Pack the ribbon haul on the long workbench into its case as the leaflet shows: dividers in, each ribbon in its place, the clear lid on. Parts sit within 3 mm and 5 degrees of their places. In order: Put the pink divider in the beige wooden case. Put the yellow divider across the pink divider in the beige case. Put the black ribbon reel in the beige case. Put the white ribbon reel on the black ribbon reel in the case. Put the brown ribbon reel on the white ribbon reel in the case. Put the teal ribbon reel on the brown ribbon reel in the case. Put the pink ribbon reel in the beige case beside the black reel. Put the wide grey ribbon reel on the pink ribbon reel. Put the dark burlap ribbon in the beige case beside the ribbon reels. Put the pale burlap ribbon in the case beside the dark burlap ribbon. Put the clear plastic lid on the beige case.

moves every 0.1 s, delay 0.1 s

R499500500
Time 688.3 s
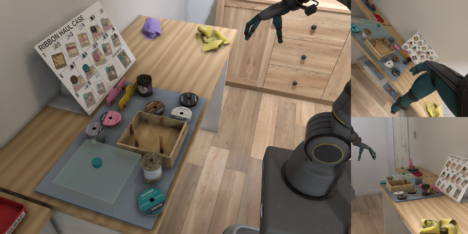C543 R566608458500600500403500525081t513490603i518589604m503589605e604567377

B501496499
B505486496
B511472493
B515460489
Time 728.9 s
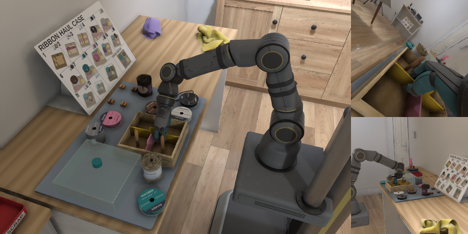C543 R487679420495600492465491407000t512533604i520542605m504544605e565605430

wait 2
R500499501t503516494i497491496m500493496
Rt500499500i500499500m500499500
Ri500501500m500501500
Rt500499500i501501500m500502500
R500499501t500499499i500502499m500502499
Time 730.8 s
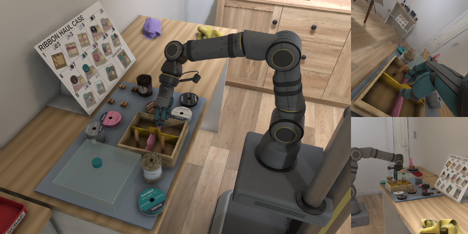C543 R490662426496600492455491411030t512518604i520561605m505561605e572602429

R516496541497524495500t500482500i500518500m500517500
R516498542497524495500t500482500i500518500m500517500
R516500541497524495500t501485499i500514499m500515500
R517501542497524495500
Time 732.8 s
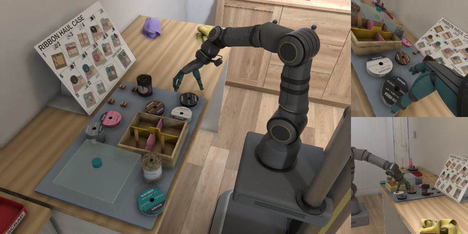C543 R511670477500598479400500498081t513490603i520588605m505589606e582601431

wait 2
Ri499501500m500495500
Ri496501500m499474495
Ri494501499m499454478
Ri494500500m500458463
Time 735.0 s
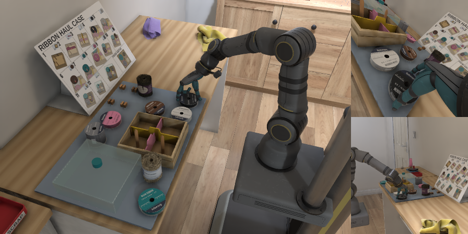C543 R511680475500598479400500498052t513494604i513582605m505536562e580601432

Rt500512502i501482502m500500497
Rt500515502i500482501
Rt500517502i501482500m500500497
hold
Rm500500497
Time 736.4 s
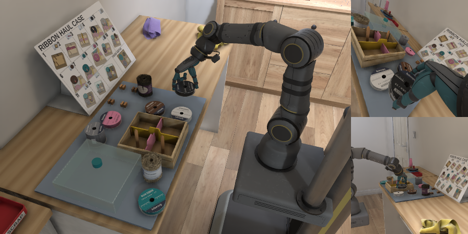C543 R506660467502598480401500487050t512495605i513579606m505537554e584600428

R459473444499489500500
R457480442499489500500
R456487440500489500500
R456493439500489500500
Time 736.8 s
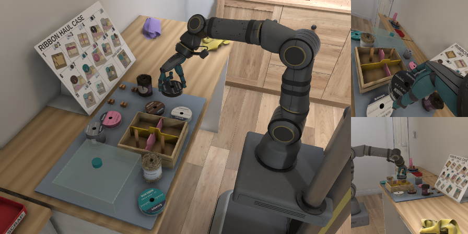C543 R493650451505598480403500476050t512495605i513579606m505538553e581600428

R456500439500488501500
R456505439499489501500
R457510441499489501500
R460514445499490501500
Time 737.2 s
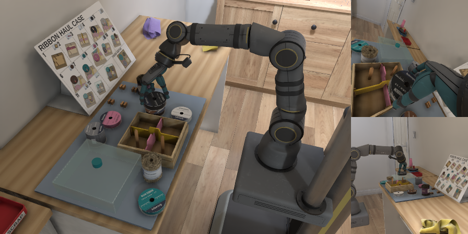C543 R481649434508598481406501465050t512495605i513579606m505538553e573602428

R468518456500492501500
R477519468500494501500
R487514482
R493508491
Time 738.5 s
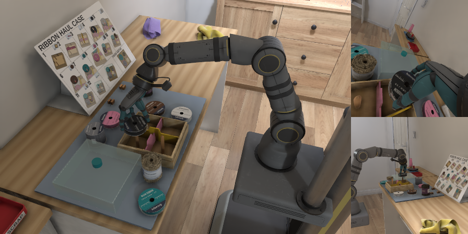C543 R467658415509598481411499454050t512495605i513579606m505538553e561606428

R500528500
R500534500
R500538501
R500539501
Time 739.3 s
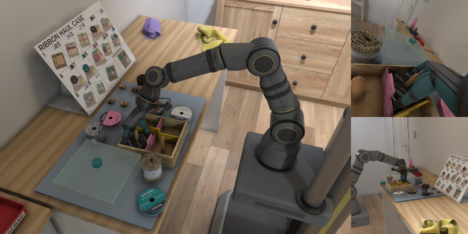C543 R467676415508598481411499454051t512495605i513579606m505538553e558608430

R500504501t501500500i500502500
Rt500499500i499502500
Rt500498500i500502500
Rt500498499i500502500
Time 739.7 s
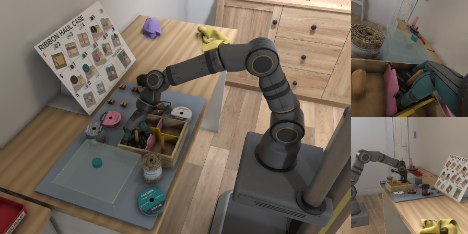C543 R467679415508598481411499454055t513493604i513582605m505538553e558608430

hold
Rt500499500i500503499m500499503
Rt500500501m500499506
Rm500499506
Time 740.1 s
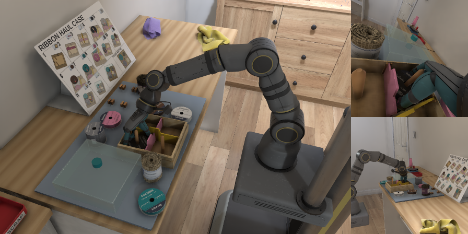C543 R467679415508598481411499454058t513491604i513585605m505537555e558608430

R500498500m500500505
R500487500i500501500m500500504
R500475500
R500463501
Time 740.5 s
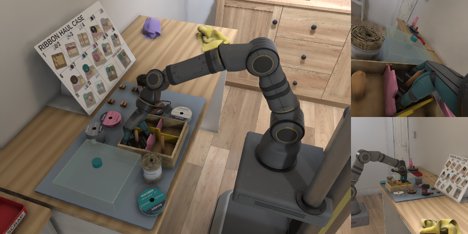C543 R467677415508598481411499454058t513492604i513587604m505536561e558608430

R502457503t500499500
R510455512500502499500t500498499i500502499
R520458524499504499500
R531469538498506499500
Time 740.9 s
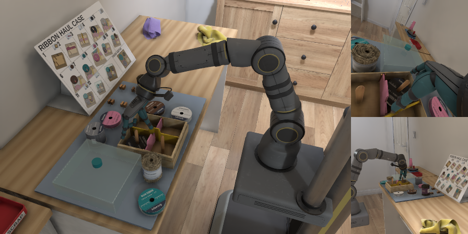C543 R467666415508598481411499454059t513491604i513587604m505536562e561606429

R540481548497507498500
R545493554497507498500
R547501556497507498500
R547508556497507498500
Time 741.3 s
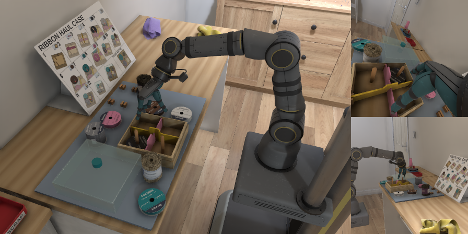C543 R480659430508597478408499461059t513490603i513586605m505536562e571602429

R547513556497508498500
R545519554497508498500
R542523549497507498500
R533524539498505498500
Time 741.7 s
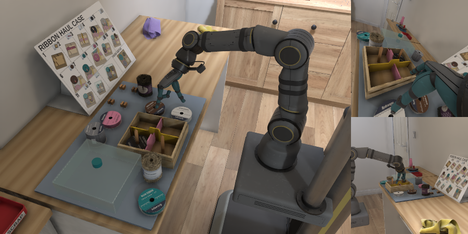C543 R495663447507596474405499469059t513490603i513586605m505536562e579601429

R523523528499504498500
R513517516
R507510508
hold
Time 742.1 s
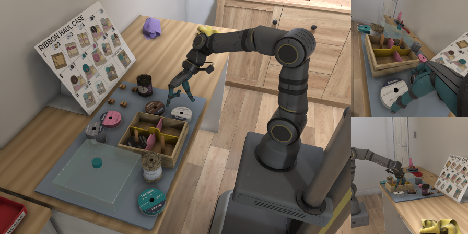C543 R502669456508596472404500473059t513490603i513586605m505536562e579601430

hold
hold
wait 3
R500507498
R500515496
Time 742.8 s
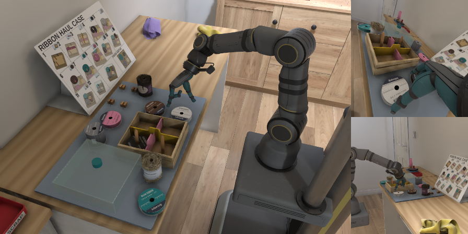C543 R503670456508596472404500474059t513490603i513586605m505536562e579601430

R501523494
R502525493
R502523494
R502519495t500504502i500497501
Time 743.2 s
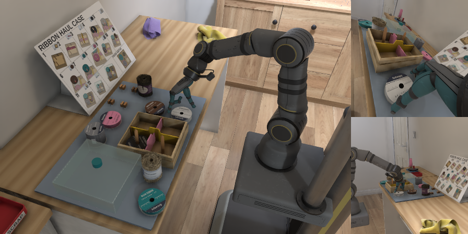C543 R503677454508596472404500473059t513490603i513586605m505536562e578601431

R501513497t500510502i500495501
R500508498t500511501i500495500
Rt500507501i500498500
Rt500503501i500496501
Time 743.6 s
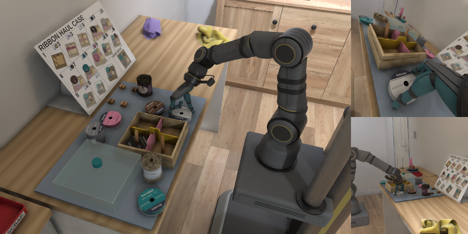C543 R504681453508596472404500474051t513496605i513583605m505536562e578601431

Rt499507502i500488503m500500498
Rt500513502i501482503m500500497
Rt500515502
Rm500500497
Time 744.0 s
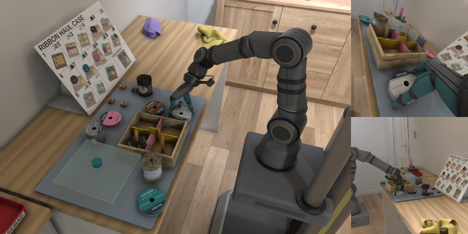C543 R503681453508596472404500474050t513496605i513582606m505536560e578601431

hold
Rm500500497
R501499500
R500487499500499500500
R497472497500498500500m500500498
R490455491500496500500
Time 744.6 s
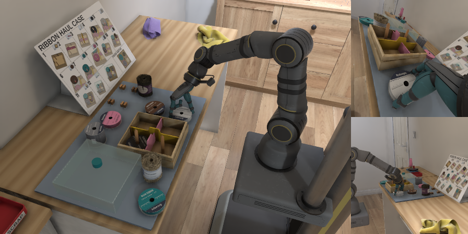C543 R504679453508596472404500473050t513496605i513581606m505536556e578601431

R483445484500495500500
R474444473500494500500m500501498
R466448465500494500500
R459458458500493500500
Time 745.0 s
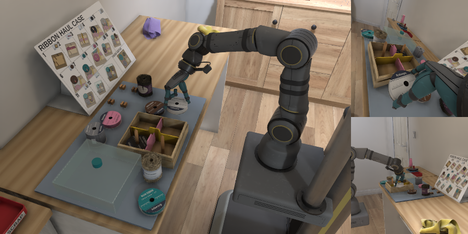C543 R498663447509596473405500468051t513496605i513581606m505537554e580601429

R454467453499493500500
R451477449499493500500
R450485447499493500500
R450494448500493501500
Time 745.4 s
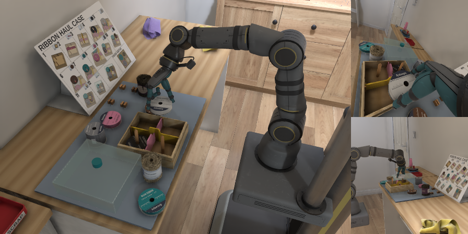C543 R484653433512596474408501461051t513496605i513581606m505537553e574602429

R453502451500494501500
R461510460500495501500
R472515471
R483513483
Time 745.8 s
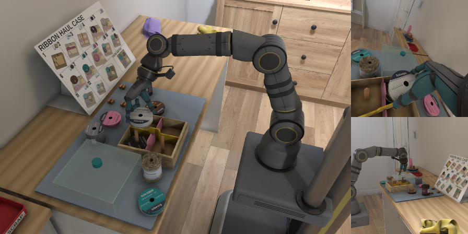C543 R471653420514596475411501455051t513496605i513581606m505537553e563606430

Rt502515502i500484501
hold
hold
R500500500
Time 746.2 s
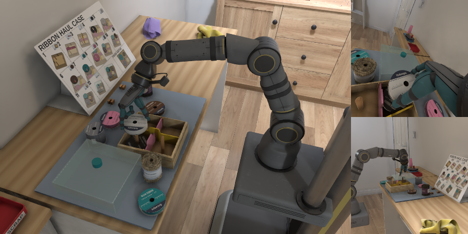C543 R467656415514596475411501454051t514496605i513580606m505537553e559607430

hold
R500500501
R500505501t499516502
R500511501
R500515500
R500518500
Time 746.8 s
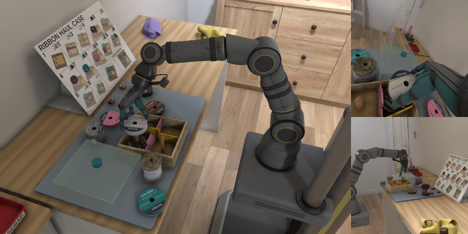C543 R466657415513596475411500454050t513496605i513580606m505537553e559607430

R500522500e497501497
R500527501
R500530500
R500530501
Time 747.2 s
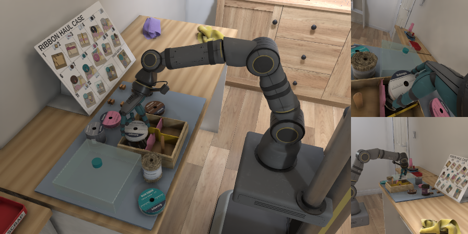C543 R466664415513596475411500454050t513496605i513580606m505537553e558608430

R500526501
R501520501t500511502i500489502
R501513501t500504501i500496501
R501508501t500499500i501500500
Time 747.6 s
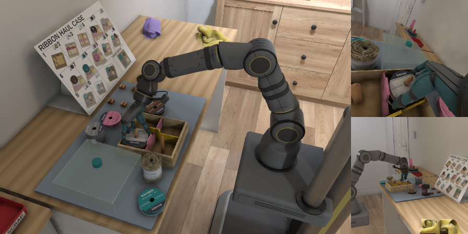C543 R466673415513596475411500454051t513496605i513581606m505537553e557609430

Rt500499500i500501500
Rt500499500i500501500
Rt500499500i500501500
hold
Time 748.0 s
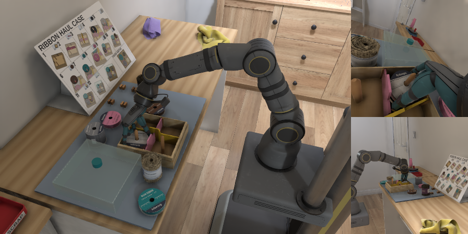C543 R467675415513596475411500454055t513493604i513584606m505537553e556609430

hold
R500488500
R500476501
R501466505500504500500i500501500m500500501
R503465509499508500500t500499500i500503499m500499505
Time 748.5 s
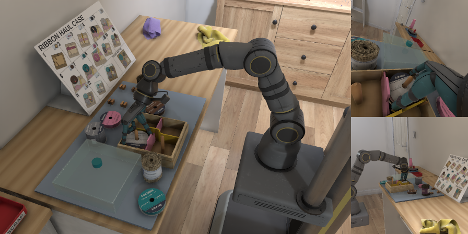C543 R467671415513596475411500454055t513493604i513584606m505537553e557608430

R506472515499514501500t500497499i500505498m500500505
R508481519498519501500m500500505
R509489523498523501500m500500505
R509493525498525501500
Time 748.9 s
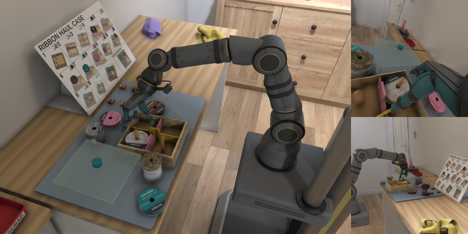C543 R468662419509596472405499468058t513490604i513585605m505537559e563605429

R509496525498525501500
R510497525498525501500m500500501
R510498525498525501500
R510499525498525501500
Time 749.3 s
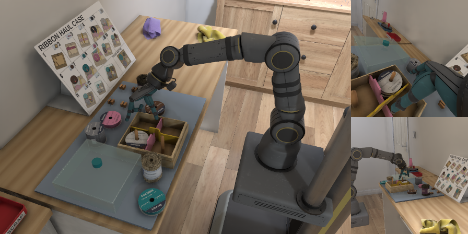C543 R471661427499595468400498495059t513490603i513585605m505537562e570603427

R509500525499525501500
R509501525499526501500
R509501524499526501500
R510501524498525501500
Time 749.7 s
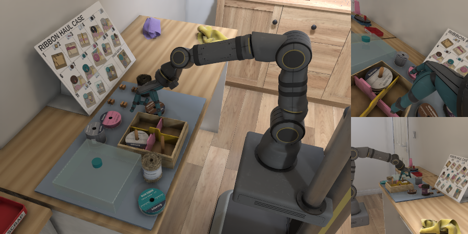C543 R474661435489594468403497523059t513490603i513585605m505537562e577601426

R510502524498525501500
R510503525498525501500
R509503525498525500500
R509504524498525501500
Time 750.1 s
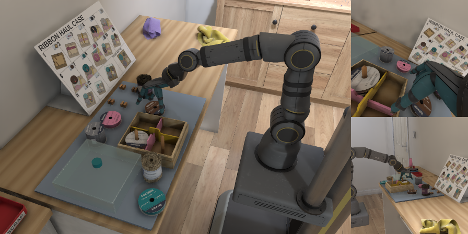C543 R477662442480593470413497548059t513490603i513585605m505537562e582600425

R509504524498526501500
R509505523499526501500
R509505523498526501500
R508506523498525501500
